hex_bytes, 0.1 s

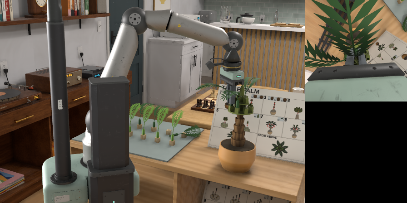R 306 400 1397, 5 100 2, -26 0 97, 11. Base. Camera 686, 0 28 96, 100 -2 0

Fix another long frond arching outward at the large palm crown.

800800800800800800C48800800800
